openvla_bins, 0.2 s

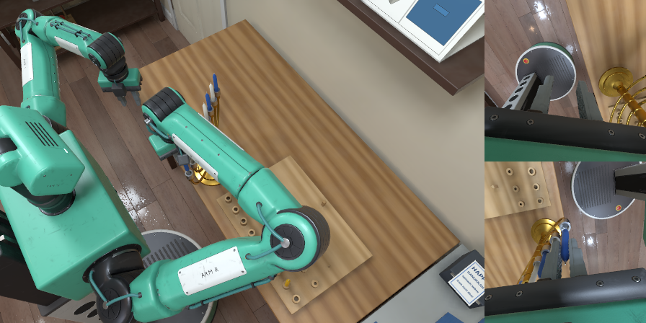R -153 -9 915, 4 48 88, -85 48 -23, 11. L -347 -188 1098, 3 48 88, 100 -5 -1, 34. Base. Camera 1146, -3 -48 -88

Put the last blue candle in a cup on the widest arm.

128 129 127 128 128 128 0 128 128 128 128 128 128 78 128 128 128
